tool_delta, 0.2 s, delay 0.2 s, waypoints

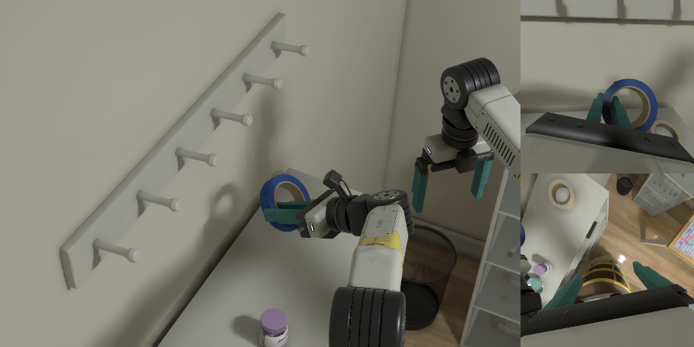R 346 1125 1157, 0 100 0, 95 0 30, 110. L 27 1191 1184, -76 44 48, 60 18 78, 19. Camera 1427, 0 68 74, 100 0 0

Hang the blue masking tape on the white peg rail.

R500499500500500500500 L529488476505518502481
